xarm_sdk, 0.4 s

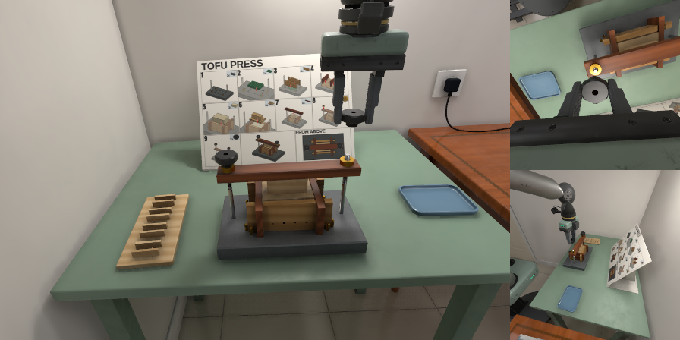R 423 226 991, 1 0 -100, 18 98 0, 37. Base. Camera -19 381 1156, 87 2 -50, -1 -100 -6
arm.set_servo_cartesian([423.4, 226.0, 990.9, 179.9, 0.3, 169.7])
arm.set_gripper_position(284)
base.move(0.0, 0.0, 0.0)

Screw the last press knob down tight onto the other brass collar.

arm.set_servo_cartesian([422.3, 226.8, 980.6, 180.1, -0.1, 170.2])
arm.set_gripper_position(208)
